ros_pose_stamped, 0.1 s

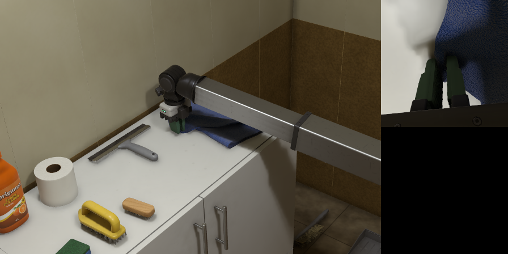R 835 -714 15, -1 0 -100, -78 -63 1, 10. Camera 861 1042 1165, -3 -84 -55, -99 8 -6
pose: {position: {x: 0.8347, y: -0.7141, z: 0.0151}, orientation: {x: 0.902, y: -0.433, z: -0.003, w: 0.002}}
gripper: {position: 0.0098}

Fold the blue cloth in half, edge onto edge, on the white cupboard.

pose: {position: {x: 0.8335, y: -0.7150, z: 0.0119}, orientation: {x: 0.902, y: -0.433, z: -0.001, w: 0.000}}
gripper: {position: 0.0052}
